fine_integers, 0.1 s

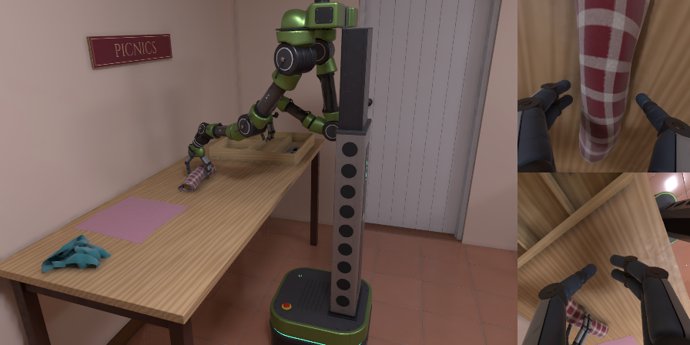R 378 -266 183, 1 0 -100, -88 47 -1, 19, tips 0 -19 146, 12 17 147, -12 18 147. L 676 -31 42, 0 0 -100, 100 8 0, 92, tips 0 56 146, 12 -54 147, -12 -53 146. Base. Camera -307 1659 726, 33 -88 -34, -94 -34 -3
37826,-26644,18314,-16056,26906,-64,1907,0,-1870,14596,1151,1741,14662,-1151,1753,14674,67618,-3065,4207,21270,23109,-64,9243,0,5602,14563,1151,-5446,14673,-1152,-5256,14633,0,0,0

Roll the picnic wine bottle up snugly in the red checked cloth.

37835,-26666,18305,-16056,26906,-69,1942,0,-1862,14599,1152,1742,14656,-1151,1757,14669,67620,-3065,4208,21271,23108,-64,8356,0,5189,14564,1151,-4946,14673,-1152,-4656,14633,-5,-15,0
